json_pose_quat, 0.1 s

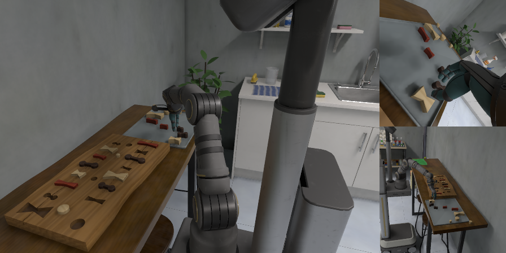R 344 -490 76, 0 1 -100, 17 -99 -1, 31, tips 13 17 105, 20 61 105, 6 61 105. Base. Camera -14 495 580, 25 -87 -43, -96 -28 1
{"arm": {"position": [0.344, -0.490, 0.076], "rotation": [0.005, -0.996, -0.086, 0.002], "gripper": 0.031, "thumb": [0.013, 0.017, 0.105], "index": [0.020, 0.061, 0.105], "middle": [0.006, 0.061, 0.105]}, "base": [0.000, 0.000, 0.000]}

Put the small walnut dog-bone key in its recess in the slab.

{"arm": {"position": [0.320, -0.525, 0.054], "rotation": [0.000, -0.991, -0.133, 0.000]}}
